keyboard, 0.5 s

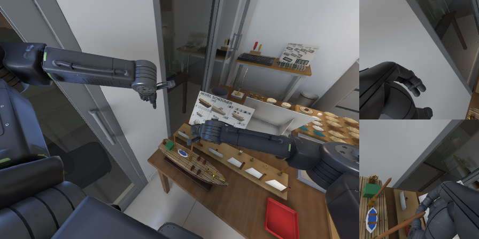R 71 475 358, -2 100 6, -25 -6 97, 0, tips 15 29 90, 16 45 91, 6 38 54, -9 35 48, -18 35 44. L -114 315 426, 4 100 7, 37 5 -93, 26, tips 12 -21 104, 19 -59 106, 6 -59 105, -8 -34 55, -18 -33 50. Base. Camera 1516, 0 69 72, 100 0 0

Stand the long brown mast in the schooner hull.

R> d1 f1 thumb -1 -4 1 index 0 2 2
